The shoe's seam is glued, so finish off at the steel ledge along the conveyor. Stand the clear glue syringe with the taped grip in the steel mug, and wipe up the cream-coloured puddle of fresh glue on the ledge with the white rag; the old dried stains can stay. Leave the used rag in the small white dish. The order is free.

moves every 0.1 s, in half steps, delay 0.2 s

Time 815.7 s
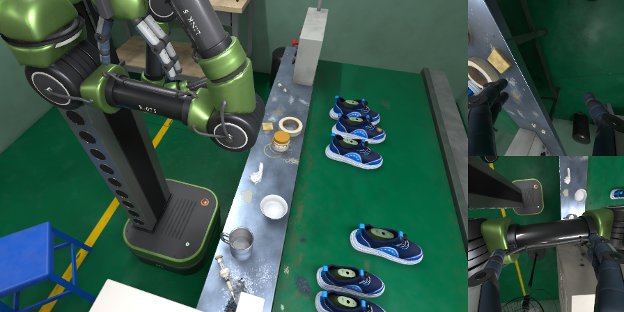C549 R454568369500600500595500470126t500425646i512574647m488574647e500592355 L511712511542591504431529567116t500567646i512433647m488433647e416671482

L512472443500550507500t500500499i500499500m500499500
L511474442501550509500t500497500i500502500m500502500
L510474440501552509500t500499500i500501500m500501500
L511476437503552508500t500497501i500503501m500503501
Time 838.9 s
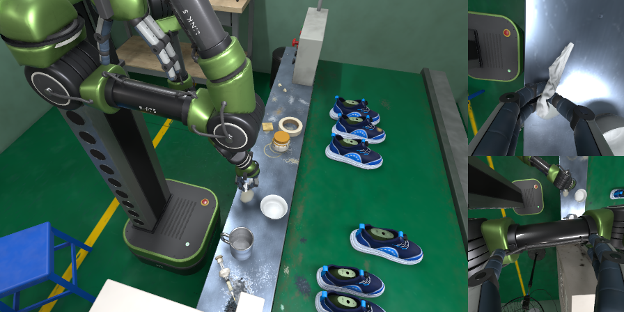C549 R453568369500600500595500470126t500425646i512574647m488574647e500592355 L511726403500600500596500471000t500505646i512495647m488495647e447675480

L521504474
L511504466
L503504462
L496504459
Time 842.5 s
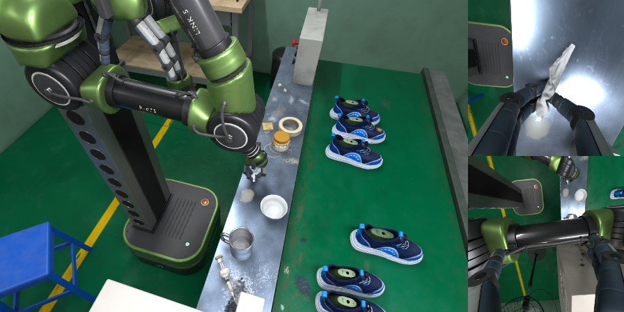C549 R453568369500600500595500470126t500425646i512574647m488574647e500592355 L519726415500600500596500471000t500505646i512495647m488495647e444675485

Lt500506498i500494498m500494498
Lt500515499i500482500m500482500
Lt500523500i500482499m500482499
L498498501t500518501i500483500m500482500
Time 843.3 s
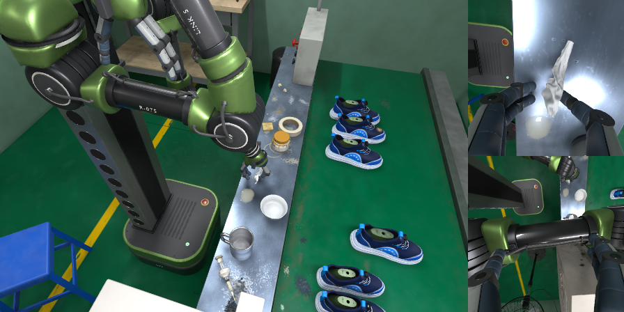C549 R454568369500600500595500470126t500425646i512574647m488574647e500592355 L519726415500600500596500471035t500527645i512475646m488474646e444675485

Lt500513500i500487500m500487500
Lt500515500i500484500m500485500
Li500488500
Lm500494500
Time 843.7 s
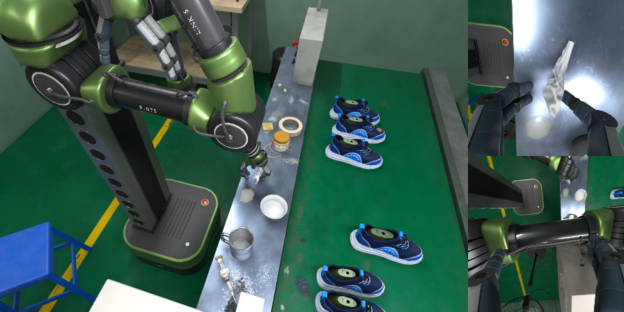C549 R454568369500600500595500470126t500425646i512574647m488574647e500592355 L519726415500600500596500471051t500535645i512467646m488467646e444675485

hold
hold
hold
L503498501
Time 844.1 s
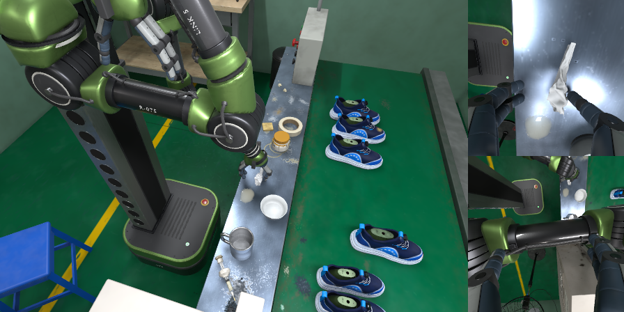C549 R454568369500600500595500470126t500425646i512574647m488574647e500592355 L519726415500600500596500471067t500543645i512458646m488459646e444675485

L506498498
L512498497
L518498495500502500500
L520498494
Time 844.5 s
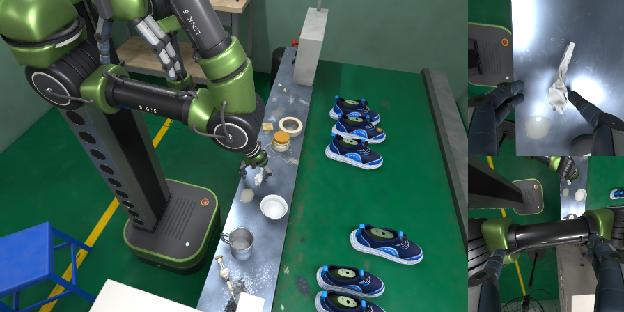C549 R454568369500600500595500470126t500425646i512574647m488574647e500592355 L519725415500600500596500471067t500543645i512458646m488459646e445675484

L522498493
L518498495
L514498495
hold
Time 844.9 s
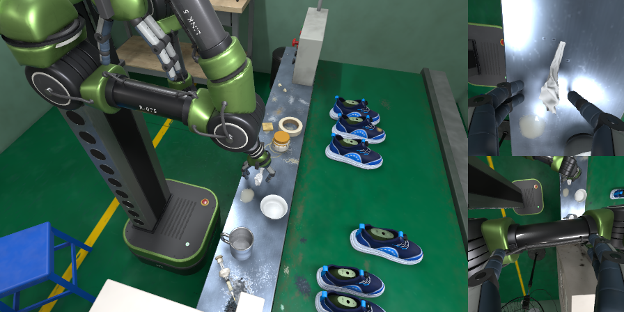C549 R454568369500600500595500470126t500425646i512574647m488574647e500592355 L522725414500600500595500470067t500543645i512458646m488459646e447675482

L504498499
hold
hold
hold
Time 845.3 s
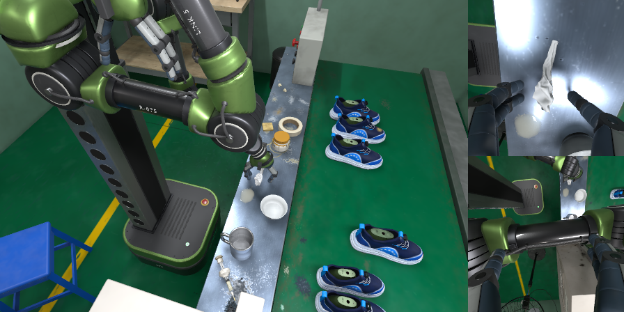C549 R454568369500600500595500470126t500425646i512574647m488574647e500592355 L524725414500600500595500470067t500543645i512458646m488459646e448675481

L498496501t500496500i500504500m500504500
L498494501t500491500i500509500m500509500
L497492502t500497500i500502500m500502500
L497492502499500498500t500490498i500508499m500508499
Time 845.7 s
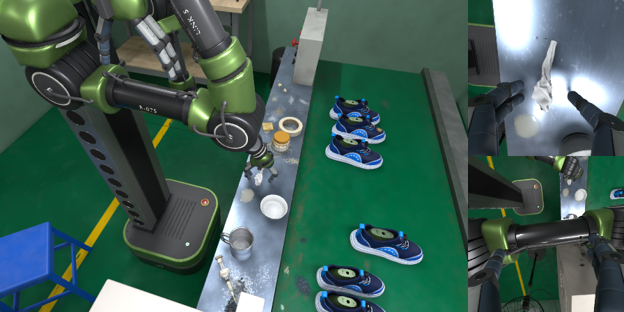C549 R454568369500600500595500470126t500425646i512574647m488574647e500592355 L524725414500600500595500470060t500539645i512462646m488462646e448675481

Lt500495500i500505500m500505500
hold
Lt500497500i500502500m500503500
Lt500490498i500508499m500508499
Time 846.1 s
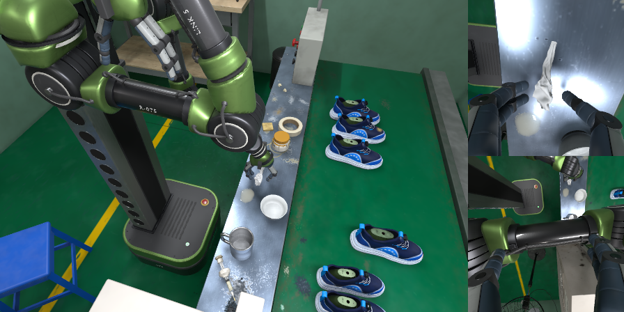C549 R454568369500600500595500470126t500425646i512574647m488574647e500592355 L524724414500600500595499470047t500532645i512468646m488468646e447675482

Lt500494500i500507500m500507500
Lt500490501i500511501m500511501
Li500510501m500509501
Lt500494499i500505499m500505499
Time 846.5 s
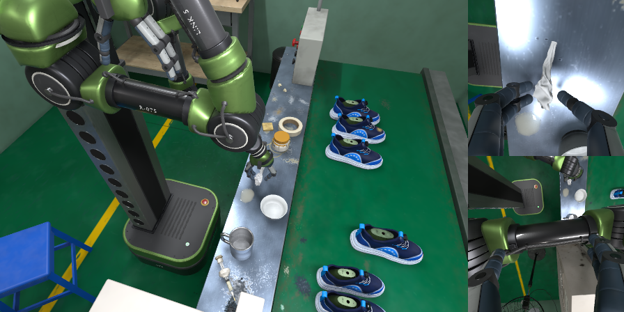C549 R454568369500600500595500470126t500425646i512574647m488574647e500592355 L524724414501600500595499470033t500525644i512474646m488475646e447675482

Lt500498500i500503500m500503500
Lt500495499i500504499m500505499
Lt500489496i500509497m500510497
Lt500484493i500513495m500513495
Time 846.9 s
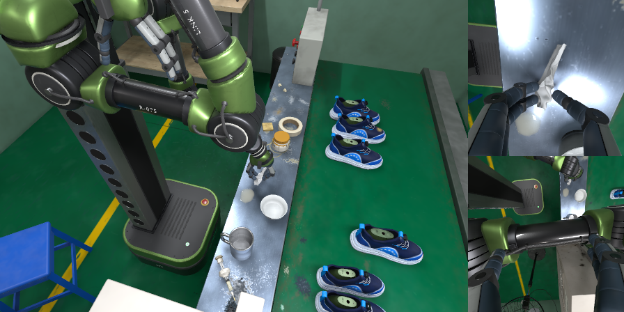C549 R454568369500600500595500470126t500425646i512574647m488574647e500592355 L524724414500600500595499470020t500518645i512481646m488482646e447675482

Lt500490496i500509497m500508497
Lt500499500i500502500m500502500
Lt500504503i500498502m500498502
Lt500505503i500497502m500497502
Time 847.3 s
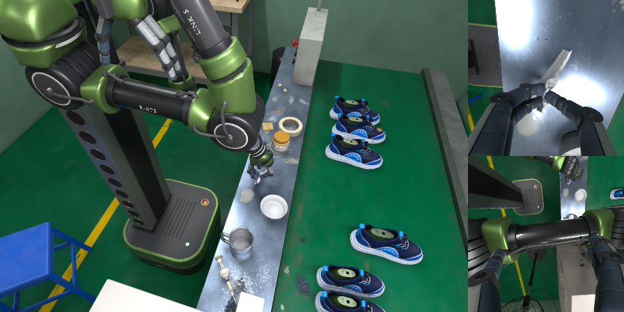C549 R454568369500600500595500470126t500425646i512574647m488574647e500592355 L524724414500600500595499470000t500505640i512492643m488492643e447675482

Lt500505503i500497502m500497502
hold
Lt500503501i500498501m500498501
Lt500502501
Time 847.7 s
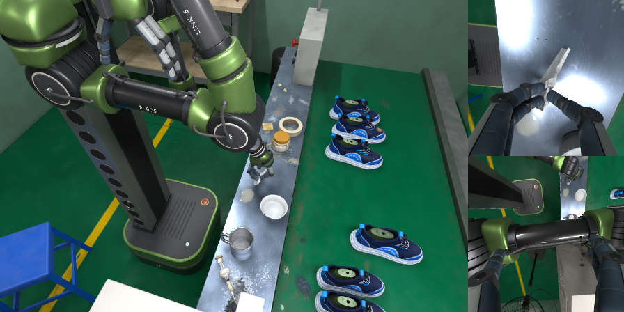C549 R454568369500600500595500470126t500425646i512574647m488574647e500592355 L524724414500600500595499470004t500511643i512489645m488489645e447675482

hold
hold
Lt500496498i500503499m500503499
Lt500488495i500508497m500509497
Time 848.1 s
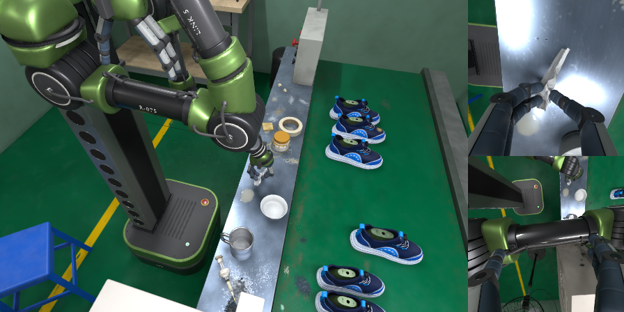C549 R454568369500600500595500470126t500425646i512574647m488574647e500592355 L524724414500600500595499470008t500513645i512488646m488488646e447675482

Lt500482491i500514494m500514494
Lt500485492i500512495m500513494
Lt500488494i500510496
Li500510496
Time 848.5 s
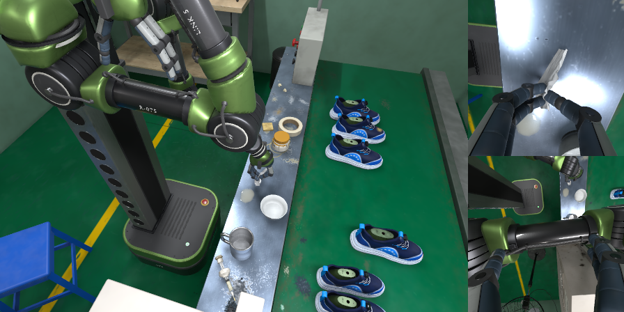C549 R454568369500600500595500470126t500425646i512574647m488574647e500592355 L524724414500600500595499470000t500505641i512493644m488494644e447675482

hold
Lt500488494
hold
hold
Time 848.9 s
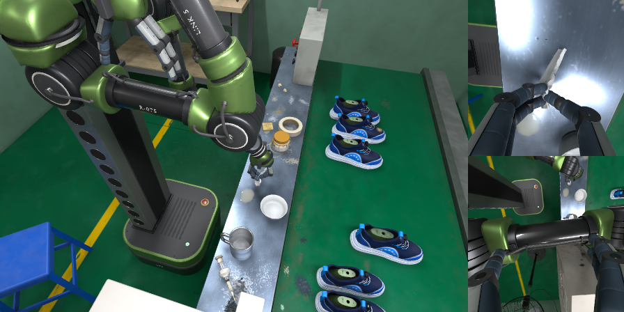C549 R454568369500600500595500470126t500425646i512574647m488574647e500592355 L524724414500600500595499470000t500505641i512494644m488494644e447675482

Lt500487494
L498502501
L498504501i500511495m500511495
L498506501m500512495
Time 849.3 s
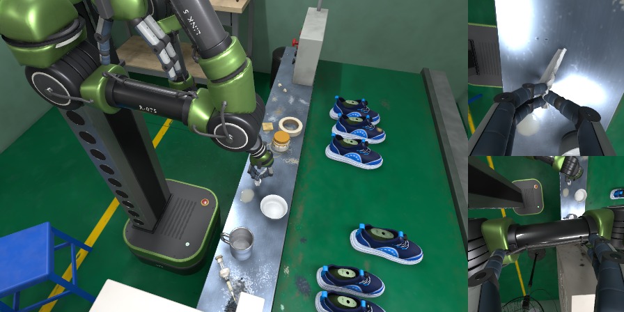C549 R454568369500600500595500470126t500425646i512574647m488574647e500592355 L524724414500600500595499470000t500505642i512493644m488493644e447675482

L496506498t500487493
L492506491
L488506486
L485506481
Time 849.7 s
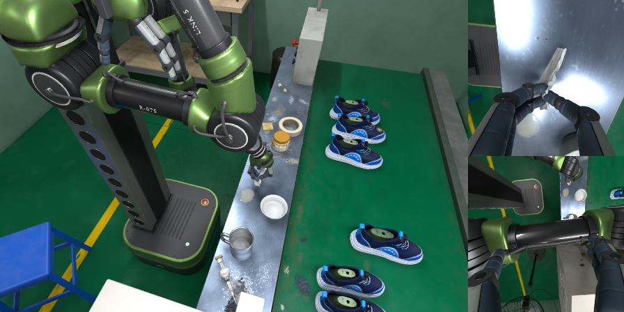C549 R454568369500600500595500470126t500425646i512574647m488574647e500592355 L524725413500600500595500470000t500505642i512493644m488493644e447675482

L484506480
L482506481
L482506481
L482506481
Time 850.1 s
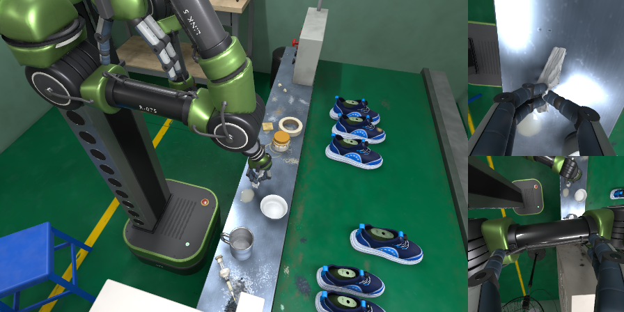C549 R454568369500600500595500470126t500425646i512574647m488574647e500592355 L522726411501600500595499470000t500505642i512493644m488493644e448675481

L482508481
L482506481
L480504482
L480504482
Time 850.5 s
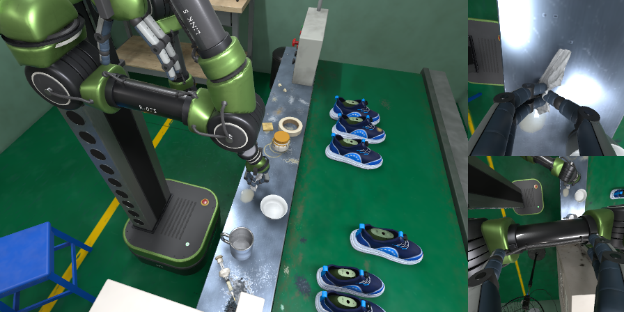C549 R453568369500600500595500470126t500425646i512574647m488574647e500592355 L519727408501600500595499470000t500505642i512493644m488494644e448675480

L480504482
L480504482
L480504482
L482504481
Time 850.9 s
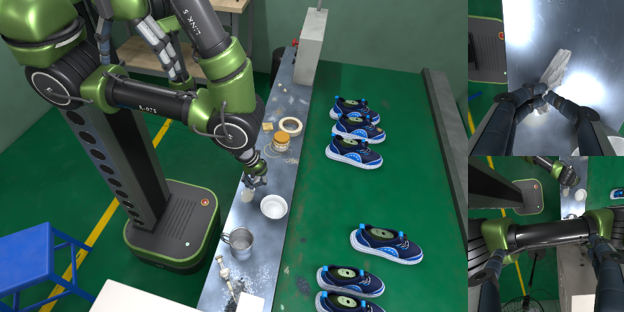C549 R454568369500600500595500470126t500425646i512574647m488574647e500592355 L517727404501600499595499470000t500505642i512493644m488494644e448675479

L482504481
L484504480
L484504480
L485504478
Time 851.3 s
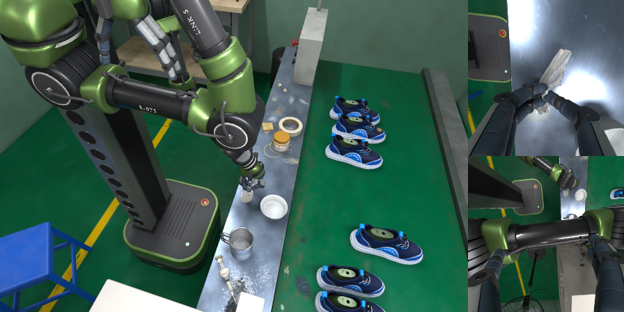C549 R453568369500600500595500470126t500425646i512574647m488574647e500592355 L514727401501600499595499470000t500505642i512493644m488494644e449674478

L485504478
L485504478
L488504482
hold
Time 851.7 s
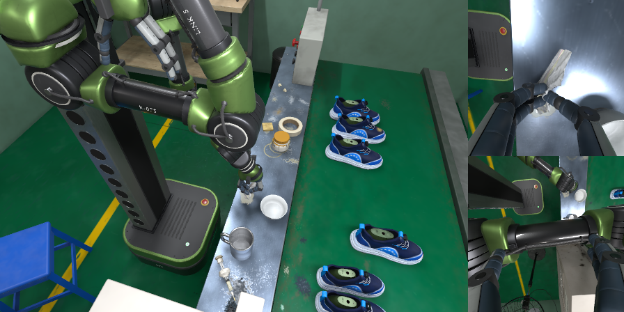C549 R454568369500600500595500470126t500425646i512574647m488574647e500592355 L513727398501600499595499470000t500505642i512493644m488494644e449674476

hold
hold
hold
L497504499
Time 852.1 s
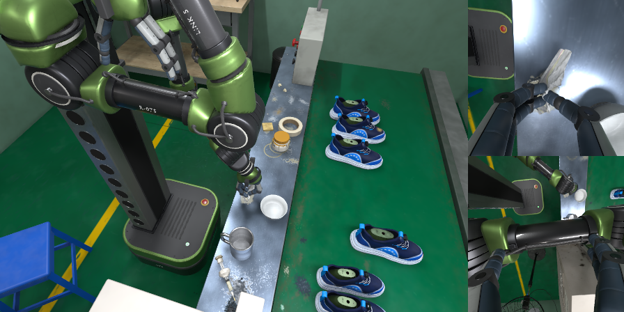C549 R453568369500600500595500470126t500425646i512574647m488574647e500592355 L512727396501600500595499470000t500505642i512493644m488494644e450674475

L496504491
L492504481
L489504473
L487504470
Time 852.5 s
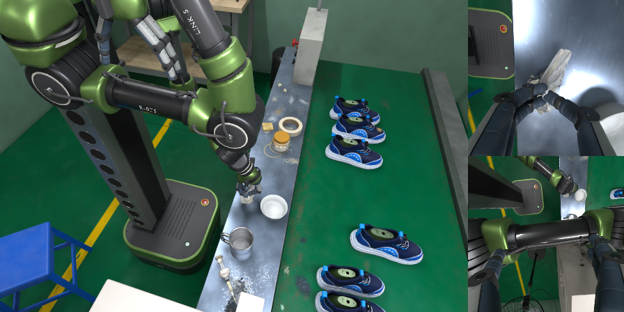C549 R453568369500600500595500470126t500425646i512574647m488574647e500592355 L511727395501600499595499470000t500505642i512493644m488494644e450674474

L481504472
L478504474
L473504482
L472504490
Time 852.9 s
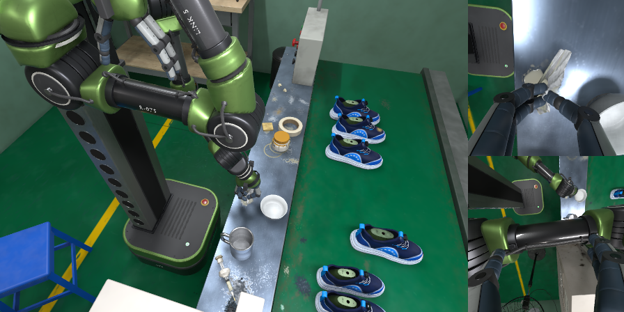C549 R454568369500600500595500470126t500425646i512574647m488574647e500592355 L509727390501600499595499470000t500505642i512493644m488494644e451673472

L475504505
L482504520
L490504531
L496504537
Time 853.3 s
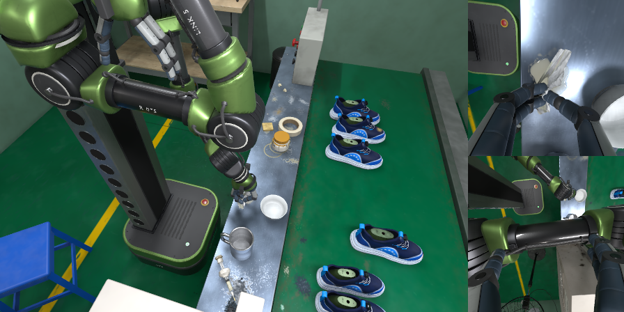C549 R454568369500600500595500470126t500425646i512574647m488574647e500592355 L506727389501600499595499470000t500505642i512493644m488494644e450674472

L501504540
L505504540
L508506540
L509506538
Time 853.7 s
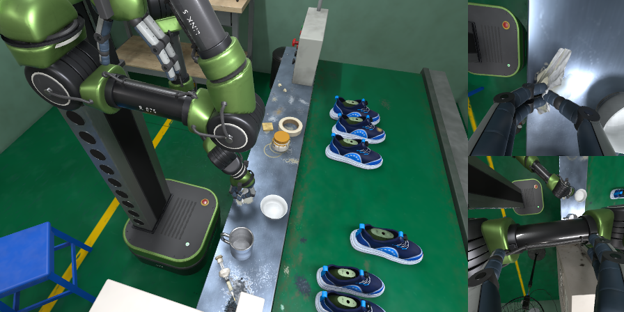C549 R453568369500600500595500470126t500425646i512574647m488574647e500592355 L506727394501600499595499470000t500505642i512493644m488494644e448674476

L509504538
L511504538
L516504538
L520506533
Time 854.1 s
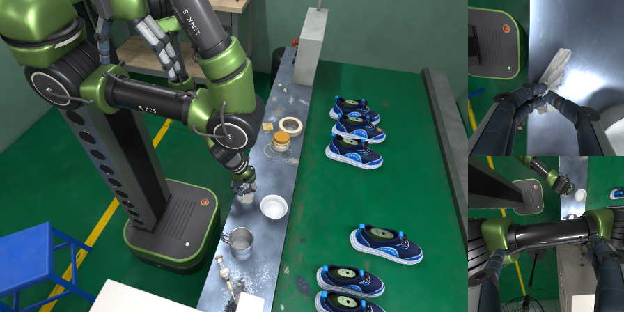C549 R453568369500600500595500470126t500425646i512574647m488574647e500592355 L507727399501600499595499470000t500505642i512493644m488494644e447675480

L525506526
L527504518
L530504509
L532504500
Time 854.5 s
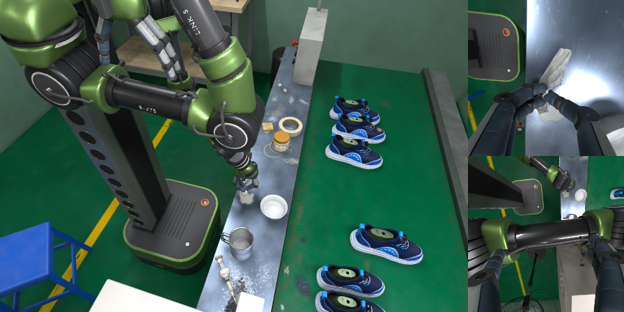C549 R453568369500600500595500470126t500425646i512574647m488574647e500592355 L510727403500600499595499470000t500505642i512493644m488494644e446675481

L529504490
L524504482
L516504474
L511504471
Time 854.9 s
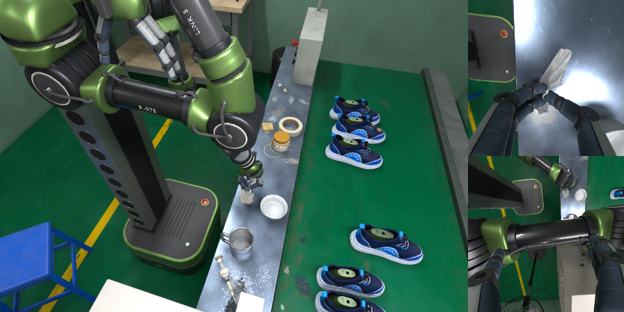C549 R453568369500600500595500470126t500425646i512574647m488574647e500592355 L515727403500600499595500470000t500505642i512493644m488494644e448674478

L505504468
L501504466
L496504466
L492504467
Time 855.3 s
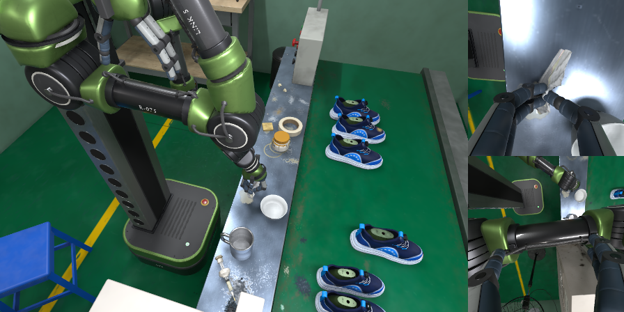C549 R454568369500600500595500470126t500425646i512574647m488574647e500592355 L517727398500600500595499470000t500505642i512493644m488494644e451674474

L488504467
L483504468
L482504469
L478504471
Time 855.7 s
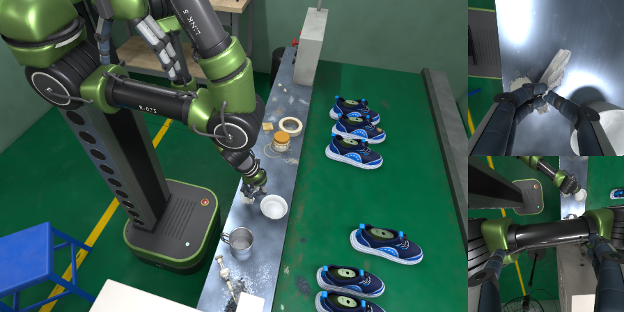C549 R454568369500600500595500470126t500425646i512574647m488574647e500592355 L516727393501600500595499470000t500505642i512493644m488494644e453673471

L478504474
L477504480
L477504494
L481504511
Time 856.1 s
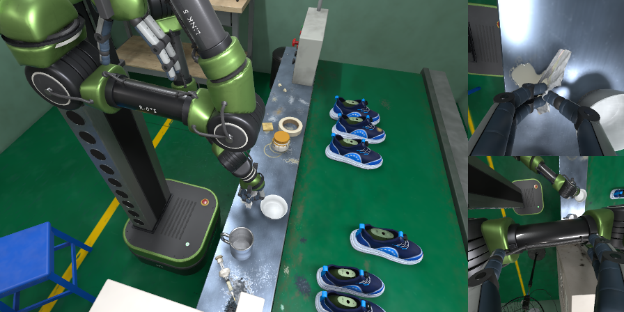C549 R453568369500600500595500470126t500425646i512574647m488574647e500592355 L513727388501600500595499470000t500505642i512493644m488494644e453673468

L485504524
L491504533
L496504537
L500504539
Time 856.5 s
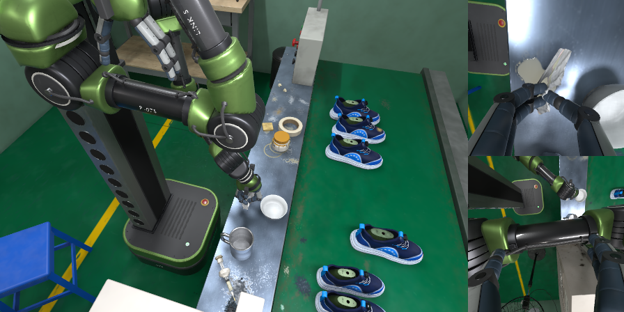C549 R453568369500600500595500470126t500425646i512574647m488574647e500592355 L510727389501600499595499470000t500505642i512493644m488494644e451673471

L504506541
L507506539
L510504539
L511504538
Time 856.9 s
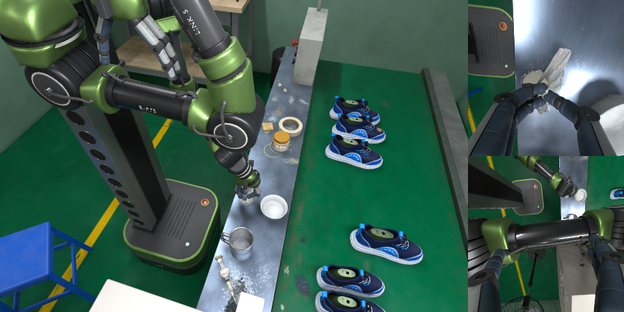C549 R453568369500600500595500470126t500425646i512574647m488574647e500592355 L511727394501600499595499470000t500505642i512493644m488494644e450674475

L512506540
L511506538
L511504538
L511504538
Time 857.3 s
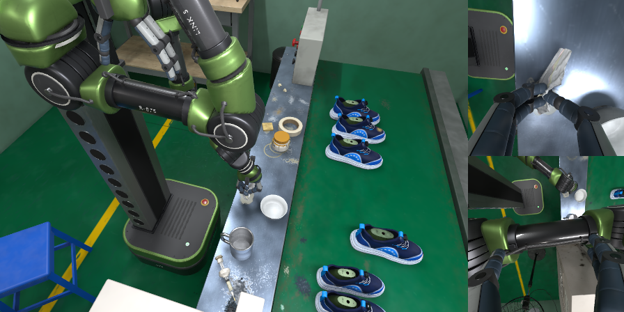C549 R453568369500600500595500470126t500425646i512574647m488574647e500592355 L512727399501600499595499470000t500505642i512493644m488494644e448674478

L511504538
L513506537
L513504537
L513504537
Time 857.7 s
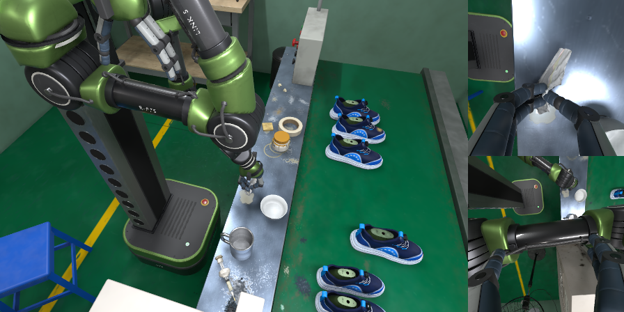C549 R453568369500600500595500470126t500425646i512574647m488574647e500592355 L514727404500600499595499470000t500505642i512493644m488494644e447675481

L511504538
L511506538
L511504538
L510504537
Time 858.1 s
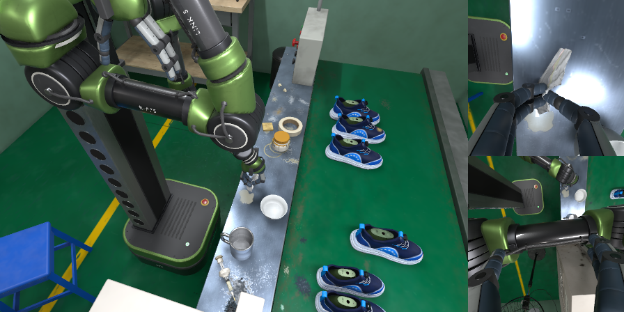C549 R453568369500600500595500470126t500425646i512574647m488574647e500592355 L516727409500600499595499470000t500505642i512493644m488494644e446675483

L507504529
hold
hold
hold
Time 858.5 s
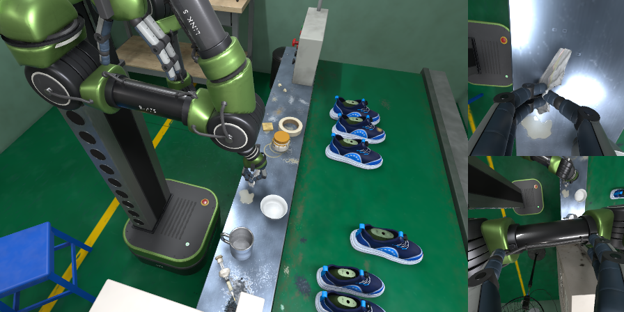C549 R453568369500600500595500470126t500425646i512574647m488574647e500592355 L518727414500600499595499470000t500505642i512493644m488494644e444675485

hold
L497506502
L489506491
L482508476
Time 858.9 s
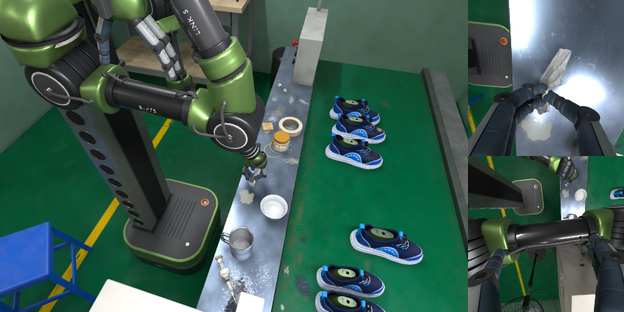C549 R453568369500600500595500470126t500425646i512574647m488574647e500592355 L518727414501600499595499470000t500505642i512493644m488494644e444675485

L472508466
L468510459
L463510460
L461510461
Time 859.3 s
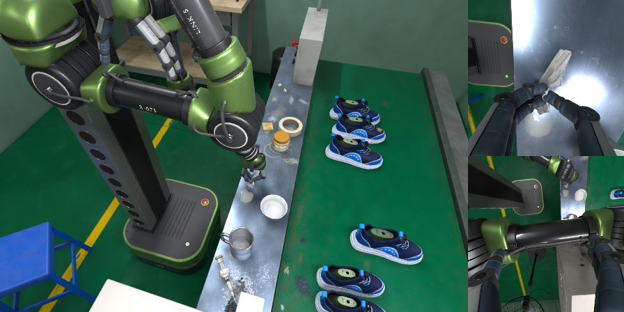C549 R454568369500600500595500470126t500425646i512574647m488574647e500592355 L516727411501600499595499470000t500505642i512493644m488494644e445675484

L460510462
L461510461
L463510460
L465510456
